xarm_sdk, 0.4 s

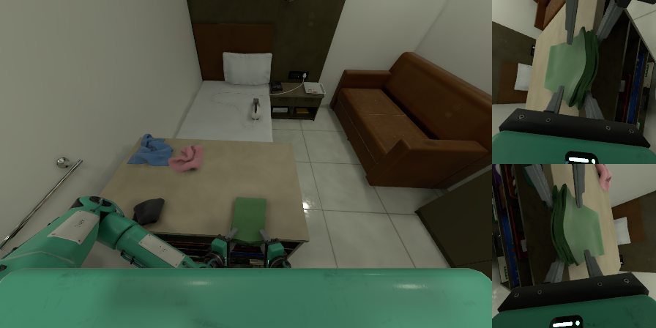R 321 -62 824, 79 33 -51, 55 -3 83, 40. L 327 45 826, 74 -42 -52, -56 4 -83, 40. Base. Head 0 50. Camera 130 0 1505, 64 0 -77, 0 -100 0
right.set_servo_cartesian([321.1, -61.8, 824.0, 121.6, -11.8, 105.1])
right.set_gripper_position(312)
left.set_servo_cartesian([327.0, 45.2, 825.9, -122.3, -12.0, -111.9])
left.set_gripper_position(308)
base.move(0.0, 0.0, 0.0)
head.move(0.0, 50.0)

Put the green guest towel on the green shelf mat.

right.set_servo_cartesian([320.9, -61.5, 825.8, 121.5, -11.8, 105.1])
left.set_servo_cartesian([327.3, 45.2, 826.5, -122.2, -12.0, -111.9])
base.move(0.0, 0.1, 0.0)
